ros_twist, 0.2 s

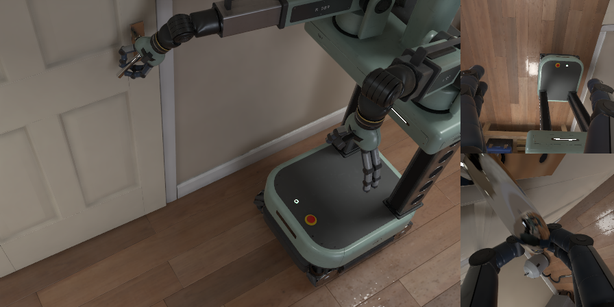R 736 -373 975, 50 -44 -75, -48 58 -66, 2, tips 0 -13 144, 12 1 144, -12 11 146. L 465 274 1117, 0 0 -100, 0 -100 0, 126, tips 0 75 145, 12 -74 147, -12 -74 147. Camera 1131 699 2091, -36 -48 -80, -85 52 7

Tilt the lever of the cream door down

right_twist: {linear: {x: 0.054, y: 0.163, z: 0.037}, angular: {x: -0.04, y: -0.50, z: -0.24}}
right_gripper: {position: 0.000}
right_thumb: {thumb_x: 0.000, thumb_y: 0.000, thumb_z: 0.000}
right_index: {index_x: 0.000, index_y: 0.000, index_z: 0.000}
right_middle: {middle_x: 0.000, middle_y: 0.000, middle_z: 0.000}
left_twist: {linear: {x: 0.000, y: 0.000, z: 0.000}, angular: {x: 0.00, y: 0.00, z: 0.00}}
left_gripper: {position: 0.126}
left_thumb: {thumb_x: 0.000, thumb_y: 0.000, thumb_z: 0.000}
left_index: {index_x: 0.000, index_y: 0.000, index_z: 0.000}
left_middle: {middle_x: 0.000, middle_y: 0.000, middle_z: 0.000}
